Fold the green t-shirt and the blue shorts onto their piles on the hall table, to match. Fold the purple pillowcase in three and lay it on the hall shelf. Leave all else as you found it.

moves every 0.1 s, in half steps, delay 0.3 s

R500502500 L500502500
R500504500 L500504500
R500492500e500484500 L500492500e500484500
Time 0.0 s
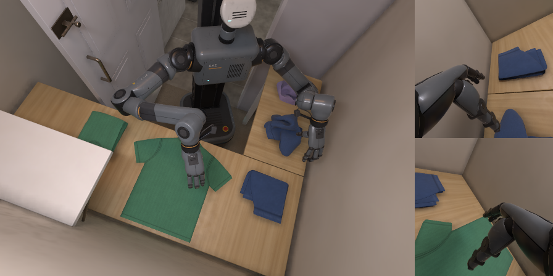C570 R506719294500600501517500401096t517487622i529606623m506607625r482607621e433713362 L624726323500600500483500598096t517513622i529394623m506393625r482393621e649744403

R500476500e499466501 L500476500e500468503
R500462503e500456500 L500462503e500456500
R500456503e503454497 L500456503e500452494
R500460500e501458499 L500460500e500456497
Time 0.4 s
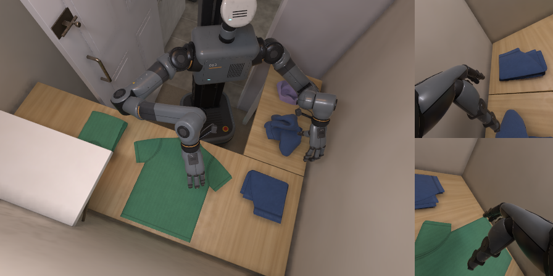C570 R506716294500600501517500401096t517487622i529606623m506607625r482607621e433711362 L624723322500600500483500598096t517513622i529394623m506393625r482393621e649742402

R500464500e501458499 L500464500e500456497
R500468500e500460500 L500468500e500460500
R500470500e500462500 L500470500e500462500
R500472500e500462500 L500472500e500462500
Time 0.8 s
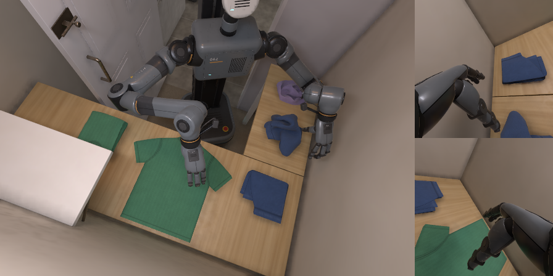C570 R506705294500600500517500401096t517487622i529606623m506607625r482607621e433701361 L624712323500600500483500598096t517513622i529394623m506393625r482393621e649732401

R500472500e499464501 L500472500e500464500
R500478500e497466503 L500480500e500468506
Re496478504 L500494500e500480508
hold
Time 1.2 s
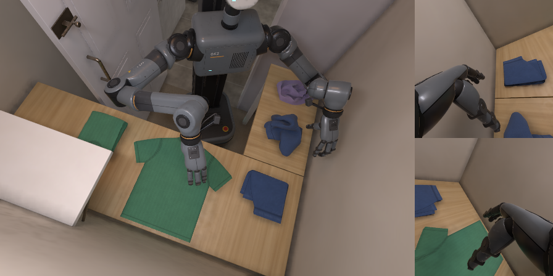C570 R506696294500600501517500401096t517487622i529606623m506607625r482607621e433692361 L624703323500600500483500598096t517513622i529394623m506393625r482393621e649723401

R500508500
hold
L500506500
hold
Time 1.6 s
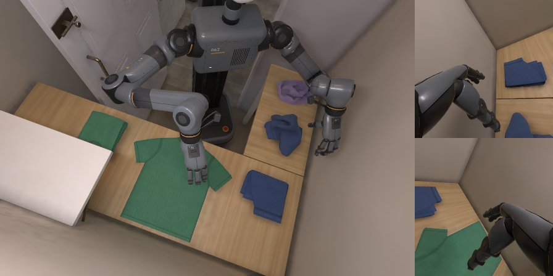C570 R506694294500600500517500401096t517487622i529606623m506607625r482607621e433687362 L624701323500600500483500598096t517513622i529394623m506393625r482393621e649719403

R500508500 L499506501
Rr500499500 L496508501500502500500r500501500e508490506
R500514497500498500500m500499500 L492512500500506500500i500501500m500501500e514488512
R499516496500496500500t500501500i500499500r500499500 L490516498500508500500t500499500m500502500r500502500e512490513
R497520494500496500500t500504501i500498501 L486518500500510500500i500501500r500501500e510494513
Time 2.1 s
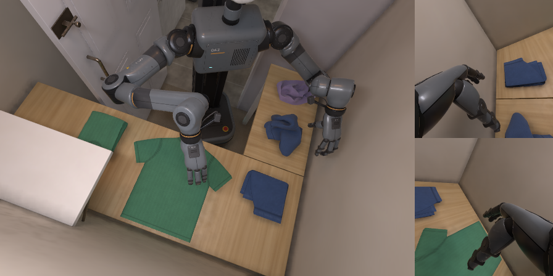C570 R506694294500600500517500401096t517487622i529606623m506607625r482607621e433687362 L623701323500600500483500599096t517513622i529394623m506393625r482393621e649718403

R496522490500496500500t500501500m500499500r500499500 L480520499500514500500i500501501r500501500e508494512
R496526487500494500500t500502501i500498501m500497500r500497500 L477524499500516500500t500497501i500502501m500503500r500502500e511492514
R496526487500492500500i500498501m500497500 L476524498500518500500e515484516
R496530487500492500500 L472526496499520501500r500502500e508492512
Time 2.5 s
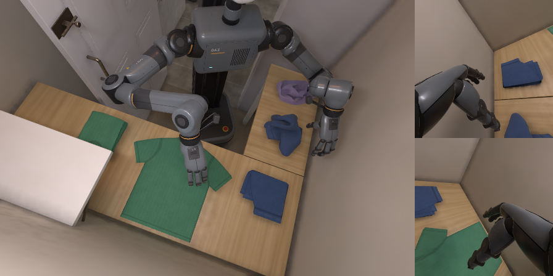C570 R506695293500600500519500402096t517489622i529605624m506606625r482606621e433688362 L621702322501600500488500599096t517512622i529395624m506395625r482395621e651716405

R495532486500492500500t500503501i500498500m500498500r500499500 L466528496499522501500t500498501i500503500m500502500
R496534484500490500500t500505501i500498500m500499500r500498500 L463530496500524500500r500502500
R496536481499490499500t500501500m500499500r500499500 L462534497500526500500t500497500m500502500
R495538480499490499500t500502500i500498500m500499500r500497500 L460536499500526500500t500497501i500500501m500501500r500503500
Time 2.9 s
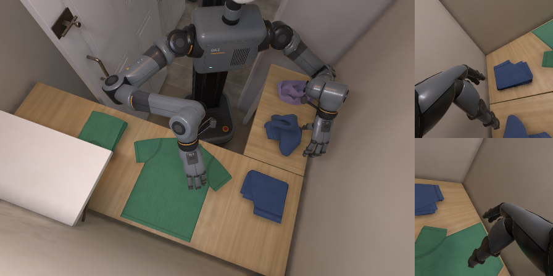C570 R505700290500600501525501403096t517491623i529603625m506603625r482603621e432690363 L616706322501600500502500600095t517509623i529397625m506397625r482397621e654714408

R493538481500488500500t500509502i500494501m500496500r500495500 L460536499500528500500t500490502i500505501m500503500r500505500
R495540480500488500500t500503500i500497500r500497500 L458536499500530503500t500497500i500504500m500504500r500503500
R494542479500488500500t500504500i500498500m500499500r500496500 L456536497500530503500t500493501i500503500m500502500r500504500
R492542477500488500500t500512501i500494501m500497501 L455538496500532500500t500505498i500498499m500501500r500501500
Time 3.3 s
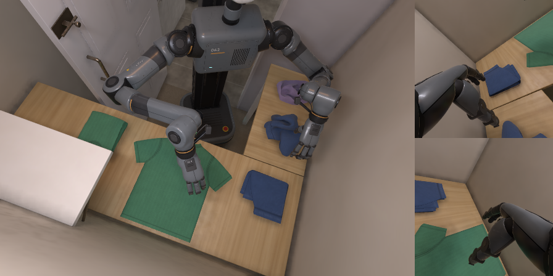C570 R504706286501600500532500405091t517494624i528600625m506602624r483601621e432693364 L607712321501600500522500598090t517506624i529399625m506399624r483399621e652717407

R494544479500486500500t500499499i500498500m500496500r500497500 L452540496500534500500t500500499i500503500m500505500r500504500
R494546479500486500500t500499499i500498499m500495500r500497500 L453542494500532500500r500504500
R494546479500488500500t500497499i500499499m500496500r500496500 L452542496500534500500t500496500i500504500m500505500r500505500
R495546477499488499500t500502500i500497500m500495500r500496500 L449542496500534500500t499496500i500504500m500504500r500504500
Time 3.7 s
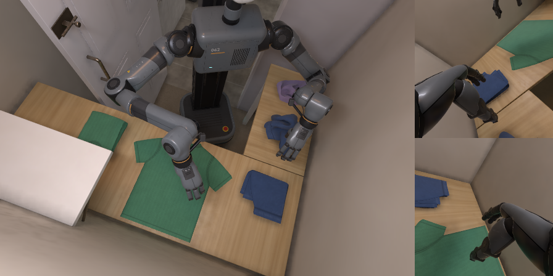C570 R503713281500600501541501409078t517502625i528595625m506599625r483596621e432696364 L597718320500600500544500590081t517500625i528403625m506402624r483404621e650720406

R496548476499486499500t500506500i500497500m500498500r500495500 L448542494499534501500t499496500i500504500m500505500r500504500
R494548476500486500500t500516500i499491501m500496500 L448542494499534501500t500496500i500504500m500504500r500503500
R492546474499486501500t500500499i500497500r500497500 L449542496500534500500t500497500i500501500m500501500r500504500
R492546474499486501500t500500499i500497500m500495500r500497500 L449540496500534500500t501486500i500507500m500504500
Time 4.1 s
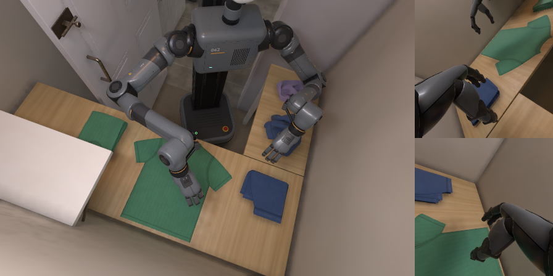C570 R502723276501600501552500414072t517503624i528591625m506592625r483591621e434700363 L585727319501600500569500573073t517498624i528409625m506409624r484410621e645723401

R492546474500486500500t500501500m500499500r500495500 L449540496500536500500t500498500i500503500r500503500
R492544477499486499500t500515499i500494499m500497499 L451540497500534500500t500497500i500504500m500505500r500503500
R492546477499488499500t500503500i500498500m500496500 L450542500499532501500t500496500i500503500m500502500r500505500
R494546479500488500500t500499500i500497500m500495500r500497500 L452540501499532501500t501484498i499508499m500504499
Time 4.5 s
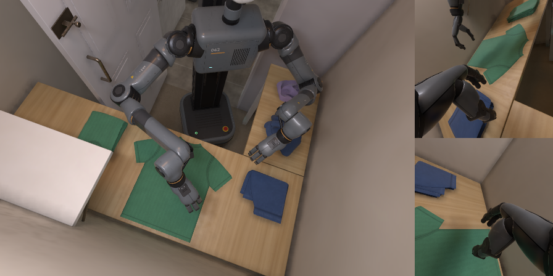C570 R500731271500600501560501420063t517508624i527586625m506588625r484587621e436702362 L575734318501600500584500555063t517492624i527412625m506412624r484414621e641724397

R495542480500488500500t500497500i500497500m500495500r500496500 L453538500500532500500t500499500i500502500m500504500
R496542481500488500500m500495500 L455536499501530501500t500499500i500502500m500502500r500503500
R495540480500488500500t500508500i500496500m500498500r500496500 L456536497500528500500t499503500i500502500r500502500
R496538481500490500500t499500500i500499500m500499500r500499500 L459534497500528500500i500501500r500503500
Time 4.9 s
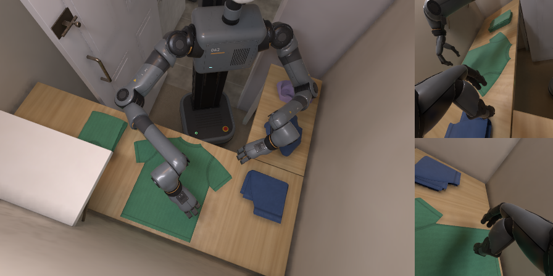C570 R499739265500600501568500426052t517514624i527582625m506584625r484583621e439705360 L564741318500600499595500531049t517484624i527419625m506417624r484418621e635725391

R496536481499490501500t500502500i500498500m500499500r500497500 L463532499500526500500t500494499i500504500m500502500r500504500
R496536484499490501500t501509498i499493499m500495499 L466530499499524501500t500499500m500504500
R498532486500490500500t500503500i500496500m500496500r500496500 L468530498499524501500t500499500i500504500m500505500r500503500
R498528486500492500500t500501500i500499500m500499500 L470528498500522500500m500504501
